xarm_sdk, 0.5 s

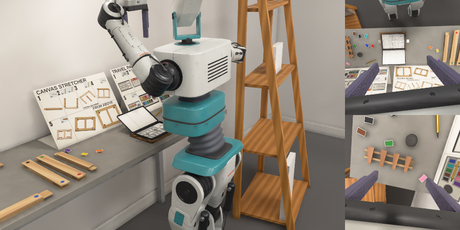R 396 -553 127, 1 2 -100, 100 -3 1, 128. L 368 -57 490, 0 0 -100, 0 100 0, 128. Base. Camera -686 1243 745, 52 -78 -35, -84 -55 -4
right.set_servo_cartesian([395.5, -553.0, 126.8, 179.7, -1.4, 88.2])
right.set_gripper_position(850)
left.set_servo_cartesian([368.0, -57.0, 490.5, -180.0, 0.1, -179.9])
left.set_gripper_position(850)
base.move(0.0, 0.0, 0.0)

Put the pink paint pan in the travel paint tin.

right.set_servo_cartesian([400.6, -550.1, 105.6, 180.0, 0.1, 85.9])
left.set_servo_cartesian([368.0, -57.0, 490.5, -180.0, 0.0, -179.9])
base.move(-0.1, 0.0, 0.0)
